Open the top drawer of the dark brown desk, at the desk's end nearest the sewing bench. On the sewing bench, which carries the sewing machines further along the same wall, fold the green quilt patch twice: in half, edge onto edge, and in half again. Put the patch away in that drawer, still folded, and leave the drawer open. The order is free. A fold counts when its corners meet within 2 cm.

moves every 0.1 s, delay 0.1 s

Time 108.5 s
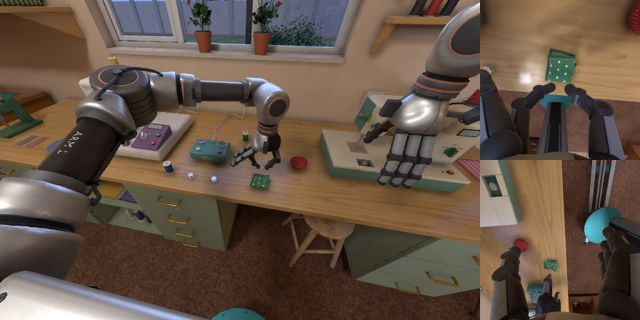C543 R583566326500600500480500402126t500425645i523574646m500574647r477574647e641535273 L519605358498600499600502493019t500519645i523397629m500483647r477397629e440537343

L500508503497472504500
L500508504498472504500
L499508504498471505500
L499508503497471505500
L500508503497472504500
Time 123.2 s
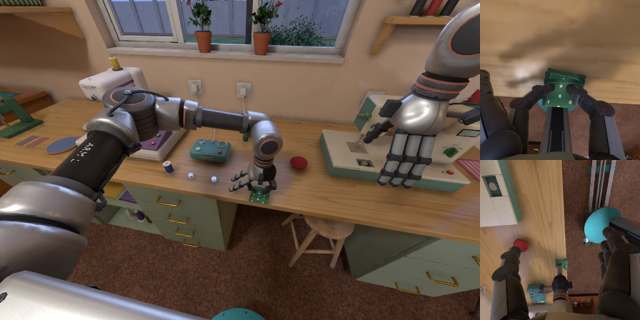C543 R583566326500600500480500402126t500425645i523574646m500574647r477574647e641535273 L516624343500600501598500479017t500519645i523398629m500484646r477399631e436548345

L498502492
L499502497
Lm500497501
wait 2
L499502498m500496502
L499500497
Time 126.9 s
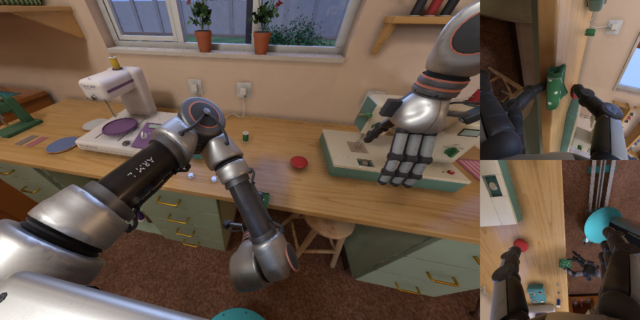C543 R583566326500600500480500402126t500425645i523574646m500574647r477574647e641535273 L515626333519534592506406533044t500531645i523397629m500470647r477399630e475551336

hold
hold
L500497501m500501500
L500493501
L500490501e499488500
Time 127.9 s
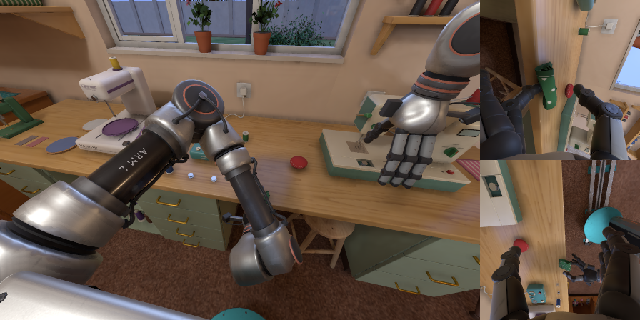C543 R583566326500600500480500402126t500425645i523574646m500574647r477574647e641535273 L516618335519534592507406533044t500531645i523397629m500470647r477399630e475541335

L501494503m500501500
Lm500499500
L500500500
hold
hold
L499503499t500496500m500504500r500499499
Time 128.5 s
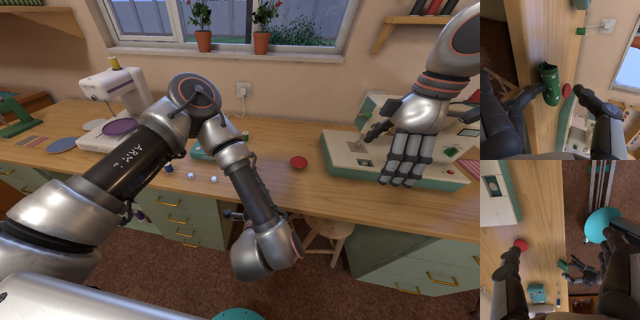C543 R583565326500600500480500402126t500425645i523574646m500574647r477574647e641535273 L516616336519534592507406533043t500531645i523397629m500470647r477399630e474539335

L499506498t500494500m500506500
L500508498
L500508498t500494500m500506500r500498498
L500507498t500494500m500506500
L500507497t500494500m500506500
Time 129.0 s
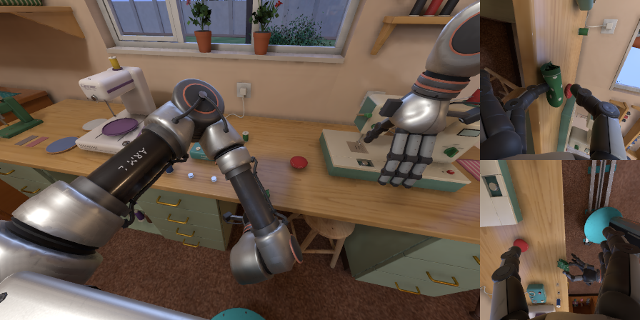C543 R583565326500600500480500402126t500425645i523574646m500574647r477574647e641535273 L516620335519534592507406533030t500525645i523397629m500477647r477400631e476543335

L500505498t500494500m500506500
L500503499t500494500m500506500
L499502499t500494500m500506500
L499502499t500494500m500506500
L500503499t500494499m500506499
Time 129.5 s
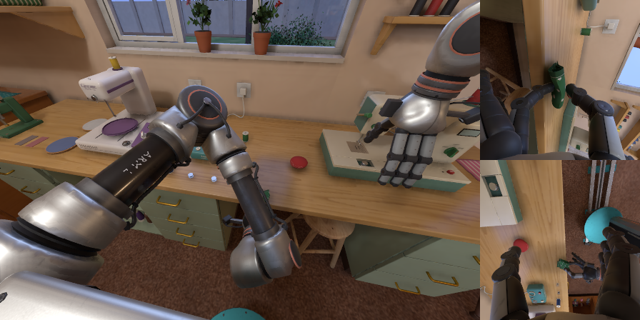C543 R583565326500600500480500402126t500425645i523574646m500574647r477574647e641535273 L515622334519534592507406533015t500517646i523397629m500484648r477400631e477545335

Lt500493499m500508499
L500502499t500493499m500506498
L500503499t500495498i500501501m500510496r500498498
Lt500492497i500504503m500514494r500501501
Lt500490495i500506505m500517492r500504504
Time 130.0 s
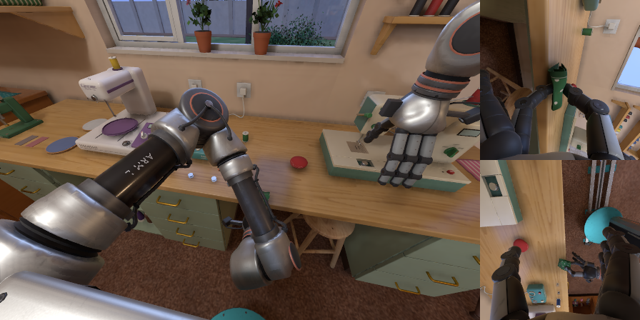C543 R583565326500600500480500402126t500425645i523574646m500574647r477574647e641535273 L515623333519534592507406533002t500511644i523399630m500491646r477400632e477546334

Li500506505r500507505
Li500506505m500515493r500507505
Li500506505r500507505
Li500507504r500507504
L499497500499500500500i500507504r500507504
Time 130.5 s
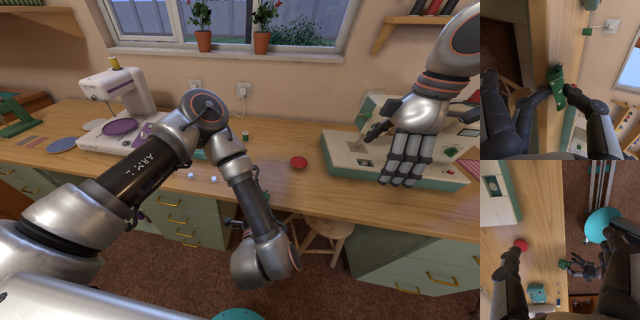C543 R583565326500600500480500402126t500425645i523574646m500574647r477574647e641535273 L515623333519534592507406533001t500510644i523408637m500491646r477410639e477546334

L499484499497500500500i500507504r500506504
L499472498494501501500i500507504r500507504e484470502
L500471500491504504500e479457500
L500476502488508507500i500506503r500502501e469454500
L500482503485512510500i500505503r500501500e456457502
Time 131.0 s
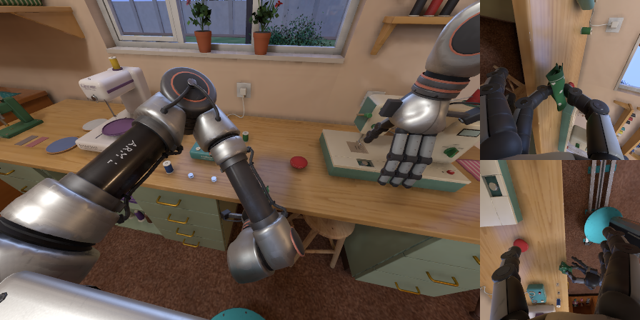C543 R583566326500600500480500402126t500425645i523574646m500574647r477574647e641535273 L515612333522547585515412545001t500510644i523417642m500491646r477419644e467529336

L499486504483514512500i500505503r500501500
L500486505481516512500
L500486506481516512500r500503501
L501486506481516512500
L501486506481516512500
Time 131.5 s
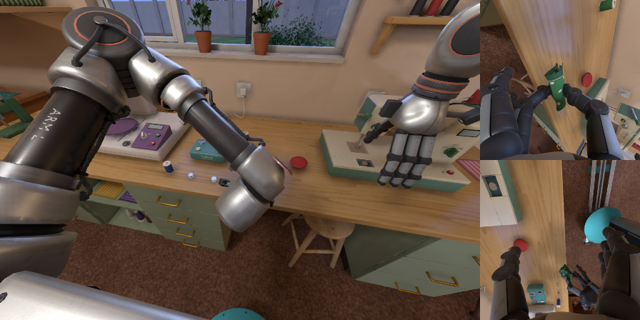C543 R583566326500600500480500402126t500425645i523574646m500574647r477574647e641535273 L515605335527577557548438561001t500510644i523422645m500491646r477422645e439514335

L501486507481516512500t500491496
L502487508480517512500
L502488508480517512500
L501490508482517512500
L500492507486518511500
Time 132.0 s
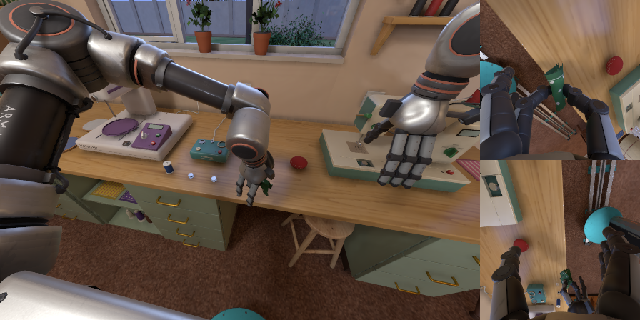C543 R583566326500600500480500402126t500425645i523574646m500574647r477574647e641535273 L516598337520595522575471559001t500510644i523422645m500491646r477422645e427517336

L500492506491521510500
L500493506496524509500
L500494506500525509500
L499494507501525508500e510498500
L499494507501526508500e510496499
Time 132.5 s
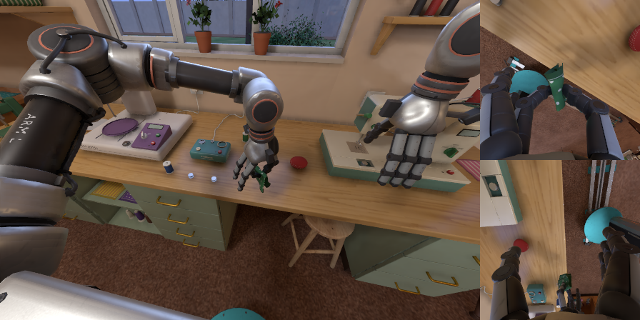C543 R583566326500600500480500402126t500425645i523574646m500574647r477574647e641535273 L515594341505600506598494518001t500510644i523422645m500491646r477422645e430521338

L498495506501526508500
L498496506501526508500
L499496506501525508500
L499496506501525509500
L499496505501526509500
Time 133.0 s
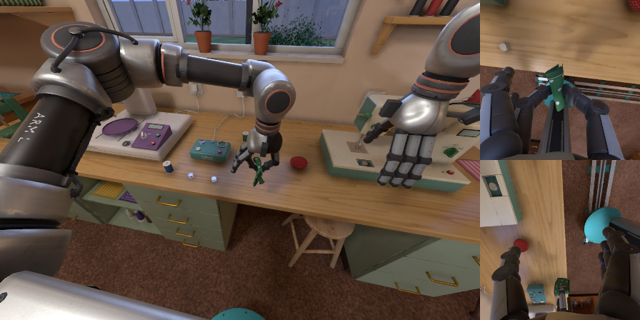C543 R583566326500600500480500402126t500425645i523574646m500574647r477574647e641535273 L514591344493599508595509469001t500510644i523422645m500491646r477422645e436520338

L499496504500526508500
L498496504501525508500
L498496504502525508500
L499495503504526505500
L499494502505526503500
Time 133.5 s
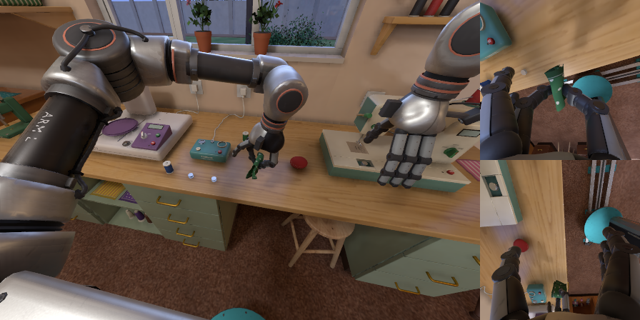C543 R583566326500600500480500402126t500425645i523574646m500574647r477574647e641535273 L513589346485597517566523429001t500510644i523422645m500491646r477422645e439519337

L499494501506526502500e494490496
L499495500506526502500
L499495499506526502500
L499494499505526502500
L499494500505526502500
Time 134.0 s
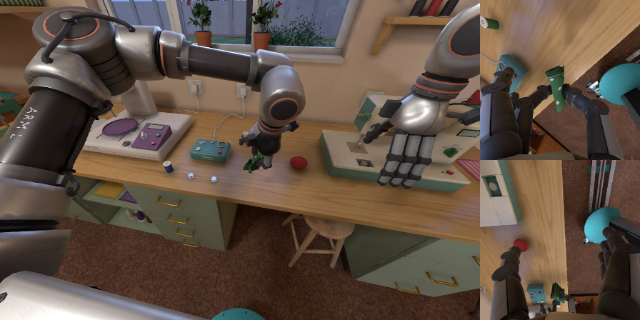C543 R583566326500600500480500402126t500425645i523574646m500574647r477574647e641536273 L513586347495594533523534409001t500510644i523422645m500491646r477422645e435515336

L499495500506526502500
L499495499506525502500
L499495499505524502500
L500497500503515501500
hold
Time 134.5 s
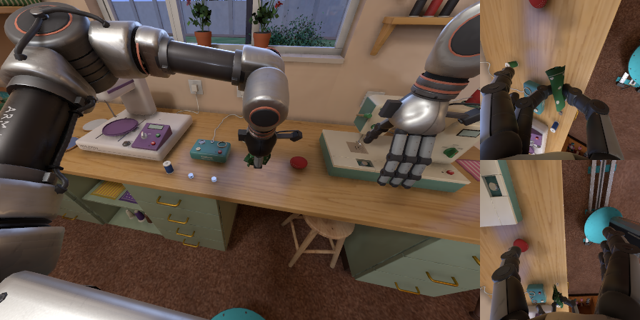C543 R583566326500600500480500402126t500425645i523574646m500574647r477574647e641536273 L513583347508591542483542411001t500510644i523422645m500491646r477422645e428515336

hold
hold
hold
B500499497
B500495492
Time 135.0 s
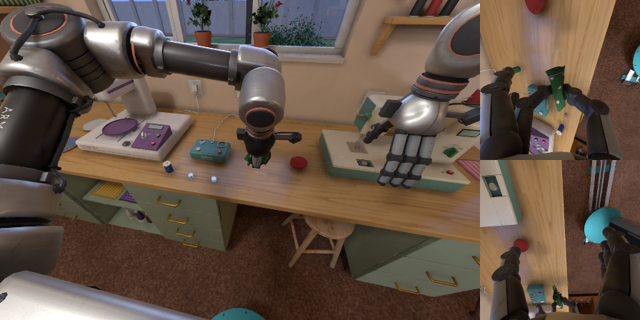C543 R583566326500600500480500402126t500425645i523574646m500574647r477574647e641535273 L513583347508591542482542411001t500510644i523422645m500491646r477422645e428515336

B500491486
B500487479
B501482472
B501478465
B501474459
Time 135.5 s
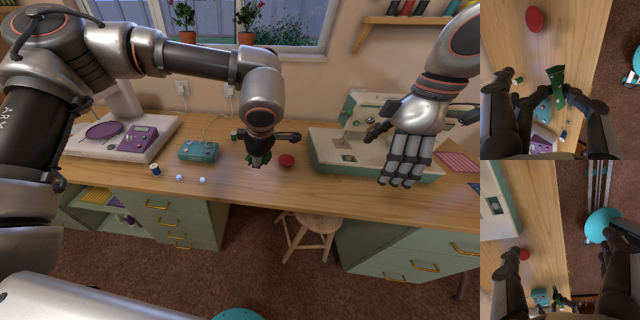C543 R583566326500600500480500402126t500425645i523574646m500574647r477574647e641535273 L513583347508591541482542411001t500510644i523422645m500491646r477422645e428515335

B503470454
B504465449
B506460444
B509456439
B512452434
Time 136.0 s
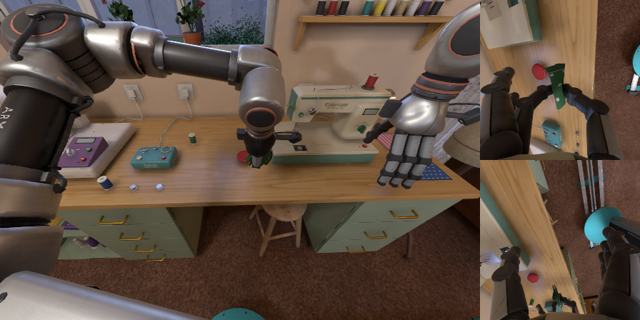C543 R583566326500600500480500402126t500425645i523574646m500574647r477574647e645535270 L513583347508591542482542411001t500510644i523422645m500491646r477422645e434515337

B515449430
B519446427
B524444424
B528442421
B533442419
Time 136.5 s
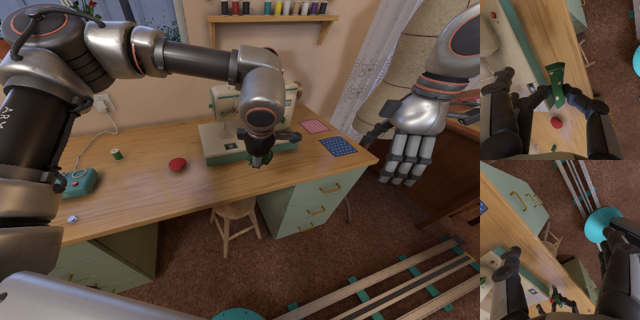C543 R583566326500600500480500402126t500425645i523574646m500574647r477574647e646536270 L513583347508591542482542411001t500510644i523422645m500491646r477422645e435515339

B538443418
B541444418
B545446417
B549450417
B551454417
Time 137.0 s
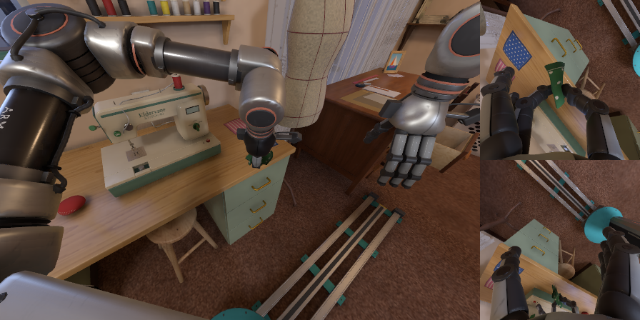C543 R583566326500600500480500402126t500425645i523574646m500574647r477574647e645536271 L513583347508591542482542411001t500510644i523422645m500491646r477422645e434515340

B552458419
B554463421
B553468423
B552472426
B550477429
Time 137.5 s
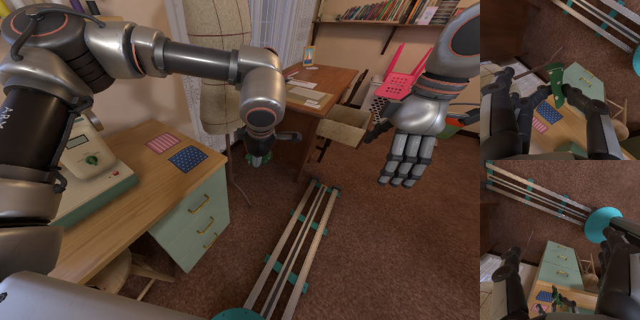C543 R583566326500600500480500402126t500425645i523574646m500574647r477574647e641535273 L513583347508591541482542411001t500510644i523422645m500491646r477422645e428515335

L499499499 B547482433
B543486437
B540489442
B536492446
B532494452
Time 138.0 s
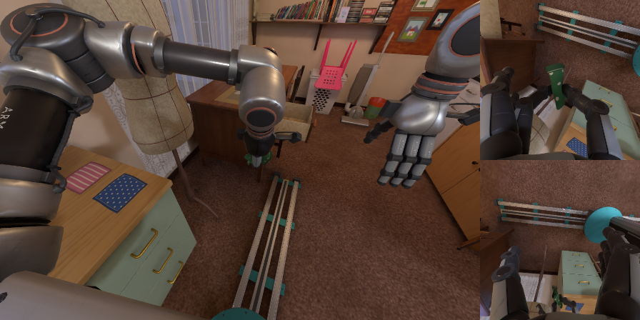C543 R583566326500600500480500402126t500425645i523574646m500574647r477574647e641535273 L513583347508591541482542411001t500510644i523422645m500491646r477422645e428515335

B527497458
B523498464
B519498470
B515499476
B510500482
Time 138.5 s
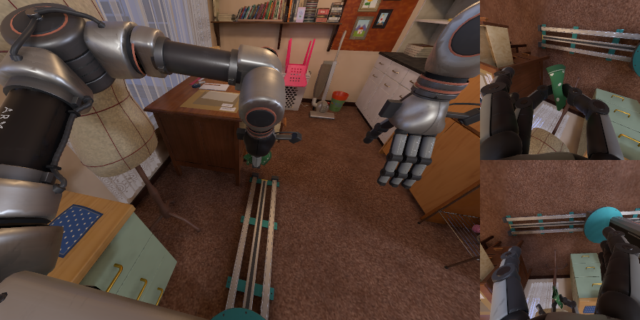C543 R583566326500600500480500402126t500425645i523574646m500574647r477574647e641536273 L513583347508591542482542411001t500510644i523422645m500491646r477422645e429515337

B506500489
hold
B504501500
B509501500
B517500500
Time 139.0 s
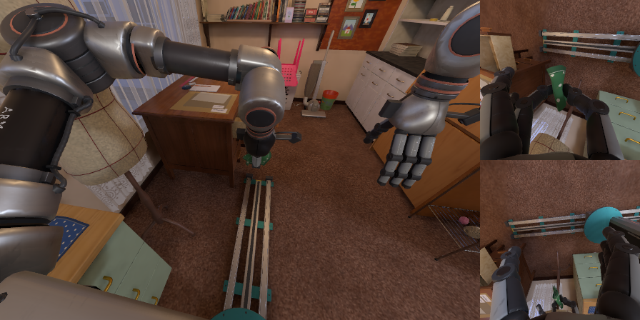C543 R583566326500600501480501402126t500425645i523574646m500574647r477574647e641536274 L513583347508590542482543411001t500510644i523422645m500491646r477422645e428515336

B524500500
B531500500
B537501500
B543501501
B548501501
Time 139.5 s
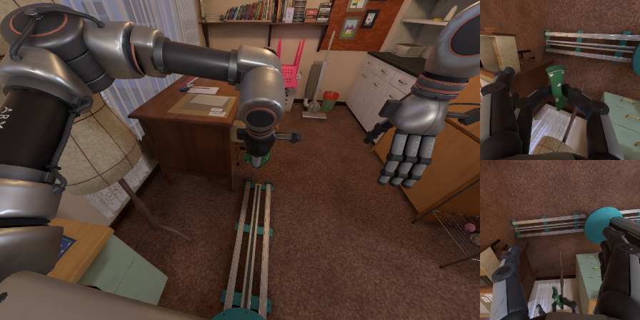C543 R583566326500600500480500402126t500425645i523574646m500574647r477574647e641536276 L513583347508590542482543411001t500510644i523422645m500491646r477422645e428515338

B552501500
B557501500
B561501500
B564501501
B567501501
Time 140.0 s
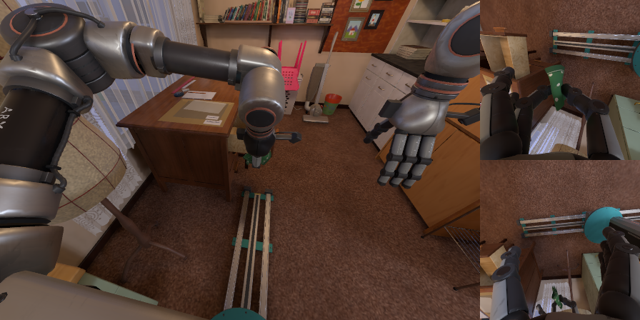C543 R583566326500600500480500402126t500425645i523574646m500574647r477574647e642536277 L513583347508591542482542411001t500510644i523422645m500491646r477422645e428515339

B569501501
B570502500
B571501500
B571500501
B571501501
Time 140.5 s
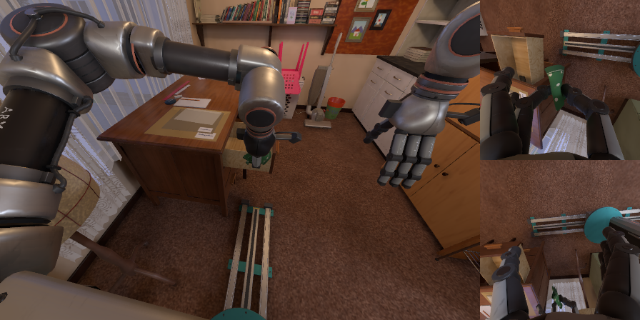C543 R583566326500600500480500402126t500425645i523574646m500574647r477574647e642535277 L513583347508591542482542411001t500510644i523422645m500491646r477422645e428515339

B569502500
B567501500
B564500501
B561501501
B557501500
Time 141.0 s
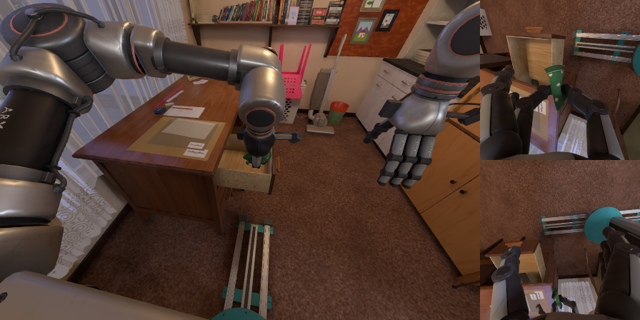C543 R583566326500600500480500402126t500425645i523574646m500574647r477574647e641535276 L513583347508591542482542411001t500510644i523422645m500491646r477422645e428515339

B553500500
B548501501
B542501501
B536500500
B530500500
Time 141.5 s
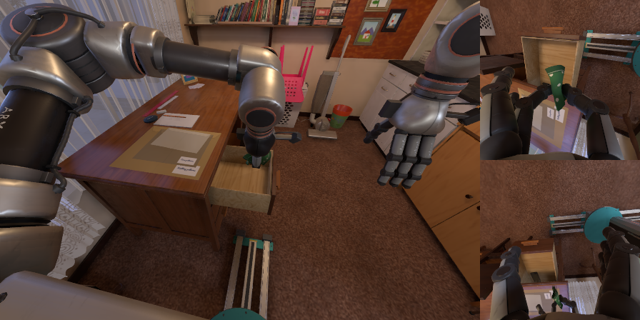C543 R583566326500600500480500402126t500425645i523574646m500574647r477574647e641535275 L513583347508591541482542411001t500510644i523422645m500491646r477422645e428515337

B524500500
B518500500
B511500500
hold
hold
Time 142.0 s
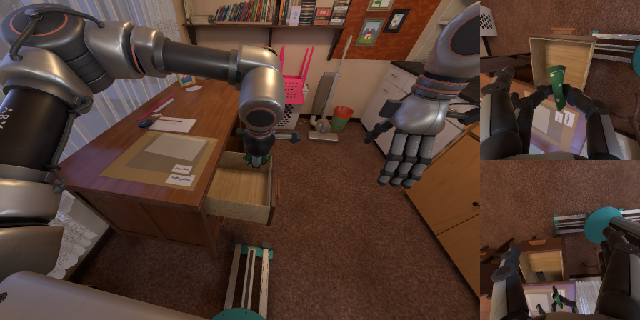C543 R583566326500600500480500402126t500425645i523574646m500574647r477574647e641535273 L513583347508591541482542411001t500510644i523422645m500491646r477422645e427515335

hold
hold
hold
L496513518499500500500
L493524534498500500500
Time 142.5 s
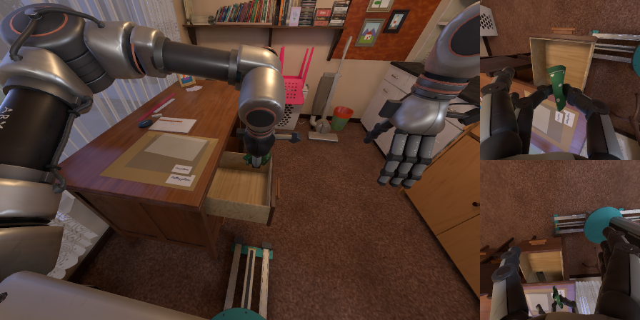C543 R583566326500600500480500402126t500425645i523574646m500574647r477574647e641536273 L512585350508591541482542411001t500510644i523422645m500491646r477422645e426517337

L491528540498500500500
L491528540498500500500
L491528539
L491528539499500500500
L491528539499500500500
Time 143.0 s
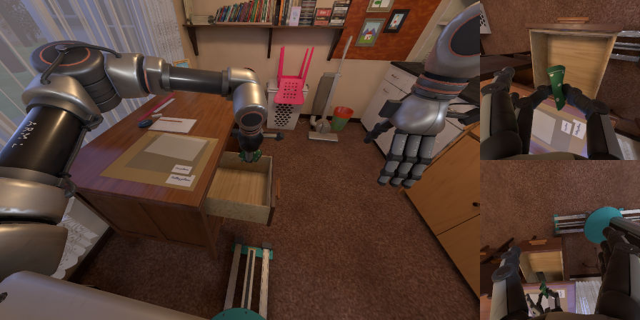C543 R583566326500600500480500402126t500425645i523574646m500574647r477574647e641535273 L508601372507592537482538409001t500510644i523422645m500491646r477422645e422530341

L491528539499500500500
L492529539498499500500
L492531537
L493536531e505521504
L494541524502500500500
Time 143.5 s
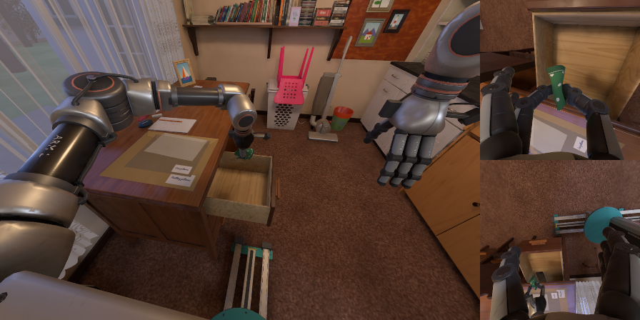C543 R583566326500600500480500402126t500425645i523574646m500574647r477574647e641535273 L503618391506594534483535408001t500510644i523422645m500491646r477422645e424543344

L495544515504500499500
L496547507505500499500
L497547502505500499500
L499545499505501499500
L499541499505501499500
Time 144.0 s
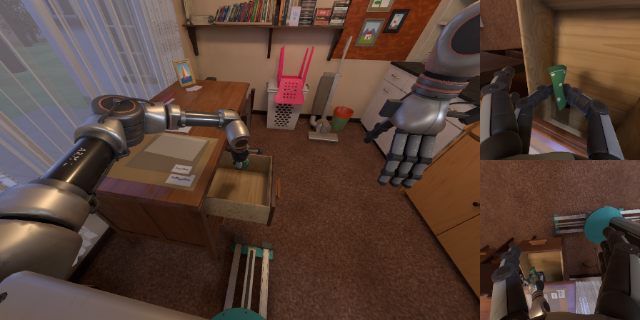C543 R583566326500600500480500402126t500425645i523574646m500574647r477574647e641535273 L501643396508591541483542411001t500510644i523422645m500491646r477422645e426556345

L499537499504500499500
L499531498504500499500
L499526498503500499500
L499522494503500499500
L499518490504500499500
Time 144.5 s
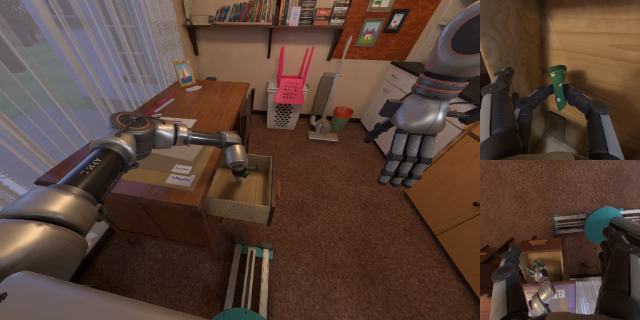C543 R583566326500600500480500402126t500425645i523574646m500574647r477574647e641535273 L501659395509588546484547413001t500510644i523422645m500491646r477422645e428565345

L499514486
L500511484501500500500
L501510483
L502509482
L502509482499500501500
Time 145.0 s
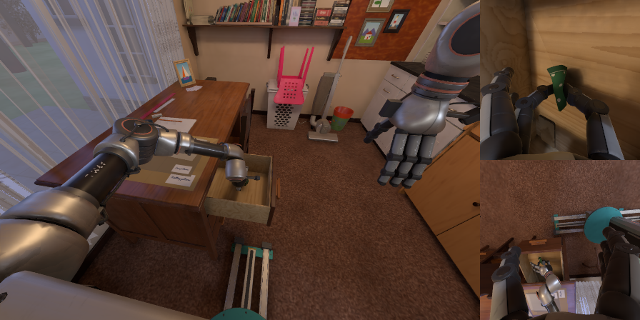C543 R583566326500600500480500402126t500425645i523574646m500574647r477574647e641535273 L501666386510587549484550415001t500510644i523422645m500491646r477422645e428568344

L503510483497500501500
L503511484497500501500
L503510485497500501500
L503509487497500500500
L502508490497500500500
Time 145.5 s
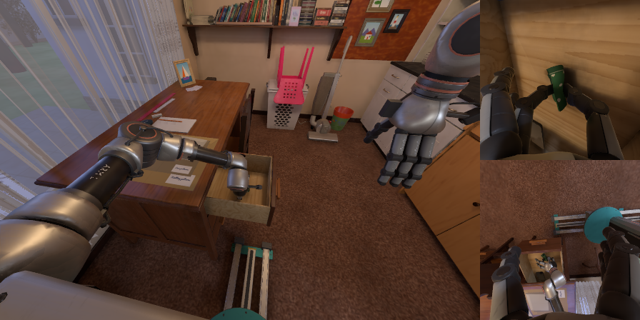C543 R583566326500600500480500402126t500425645i523574646m500574647r477574647e641535273 L502672377509589545483546413001t500510644i523422645m500491646r477422645e430571344

L501505494
hold
hold
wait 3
L500500501
hold
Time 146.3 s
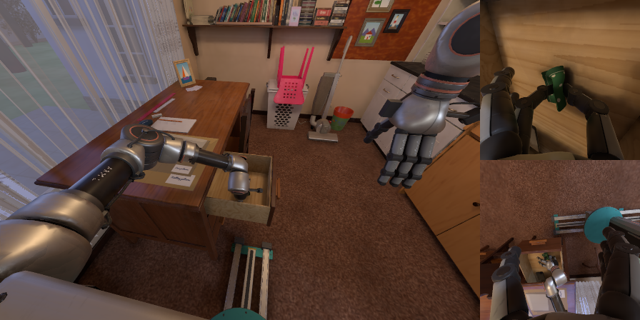C543 R583566326500600500480500402126t500425645i523574646m500574647r477574647e641535273 L503673376508590543483544412001t500510644i523422645m500491646r477422645e431572344

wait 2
Lt500494497i500498499m500512495r500498499
Lt500505500i500488493m500499499r500488494
Lt500517501i500486492m500484501r500482490
Lt500520501i500479486m500478501
Lt500518500m500480501r500487491
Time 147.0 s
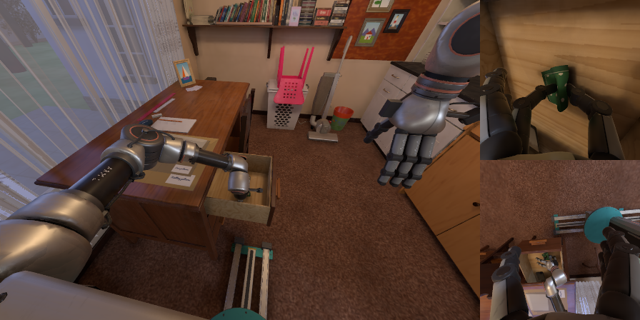C543 R583566326500600500480500402126t500425645i523574646m500574647r477574647e641535273 L503673376508590543483544412029t500523645i523405635m500477647r477406636e431572344

Lt500510500m500489500r500490492
L500501500t500509500i500495496m500496500
Lt500508501
L500501499499500500500t500508501
L500501499498500500500t500509501
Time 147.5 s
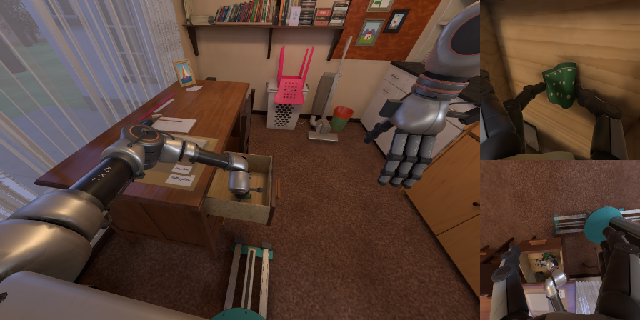C543 R583566326500600500480500402126t500425645i523574646m500574647r477574647e641535273 L503673376508590543483544412041t500529644i523397629m500470647r477398629e431572344

L499501499497500501500
L499501498497500501500t500508502
L500500497497500500500
L500500498497500500500t500507502
L499501498
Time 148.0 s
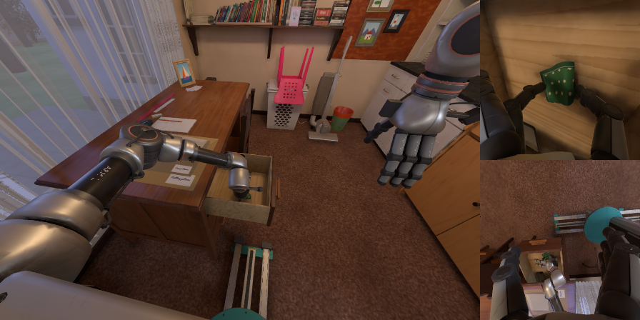C543 R583566326500600500480500402126t500425645i523574646m500574647r477574647e641535273 L503672375508592538483539410046t500533645i523397629m500470647r477397629e430571344

L499501498498500501500
L500501498497500501500t500504501
L500500498497499500500
L500500498497500500500t500502500
L500500498497500501500t500501500
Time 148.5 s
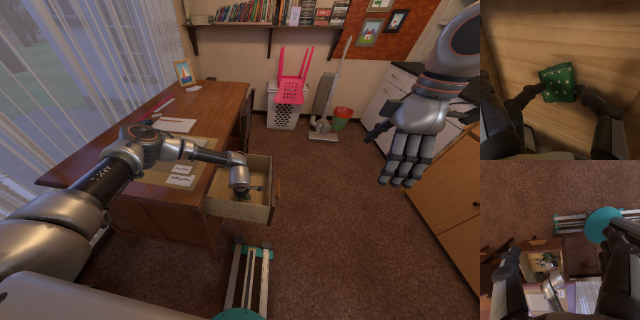C543 R583566326500600500480500402126t500425645i523574646m500574647r477574647e641535273 L502672374507594534482534408048t500536646i523397629m500470647r477397629e430571344

L500493498496500501500t500499500
L500481499494500501500t500497499e498486502
L500474501492500501500t500496499e497484502
L500473505491500502500
L501474509491500502500
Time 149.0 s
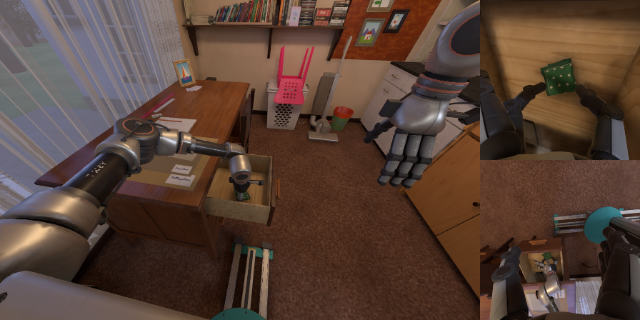C543 R583566326500600500480500402126t500425645i523574646m500574647r477574647e641535273 L502662374504597522482523404046t500533645i523397629m500470647r477397629e429566345

L502474512490500501500
L502475513490500501500t500499500
L503475513491500502500
L502481510493500502500
L501491505
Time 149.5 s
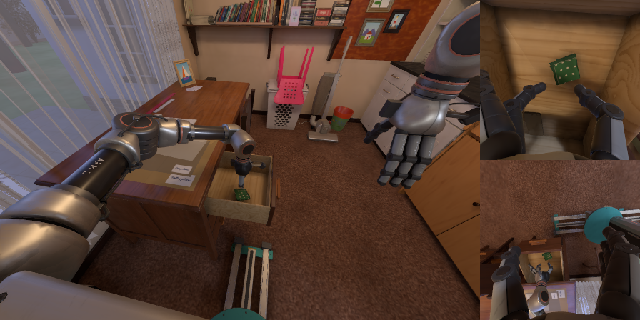C543 R583566326500600500480500402126t500425645i523574646m500574647r477574647e641535273 L503649380501600505481506402045t500532645i523397629m500470647r477397629e431563345

hold
hold
hold
L495513504
L490525509501500499500
L489530511
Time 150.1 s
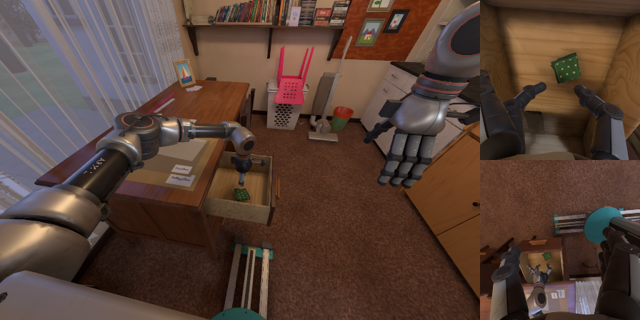C543 R583566326500600500480500402126t500425645i523574646m500574647r477574647e641535273 L501654382501600505481505402044t500532645i523397629m500470647r477397629e431566345

L489529511
L492528508501500500500
L495526505
L497522502
L499517501
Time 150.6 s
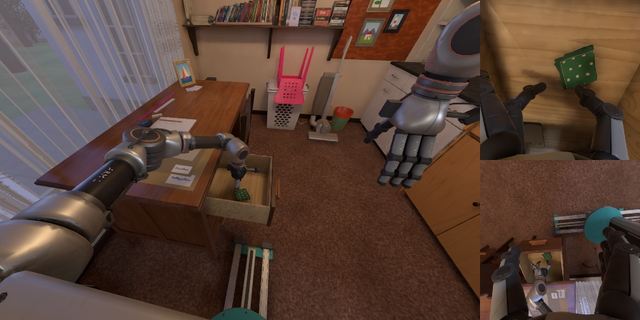C543 R583566326500600500480500402126t500425645i523574646m500574647r477574647e641535273 L498668386501600506481506402044t500532645i523397629m500470647r477397629e433576343

L500513500
L500509500
L500506500
hold
L500500500
